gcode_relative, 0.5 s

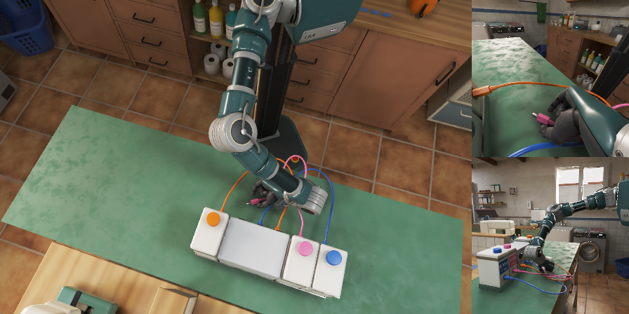R 439 -279 894, 5 -54 -84, -100 -9 0, 18, tips 16 23 125, 15 68 125, 6 44 74, -10 40 66, -22 39 59. Base. Camera 695 -440 1945, -37 12 -92, 31 95 0

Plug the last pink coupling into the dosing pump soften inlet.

G91 G1 X3.0 Y-0.1 Z-1.1 A0.0 B0.0 C0.0 S15.8
M100 (thumb) -0.7 3.5 0.1
M100 (index) 0.1 -1.4 -0.4
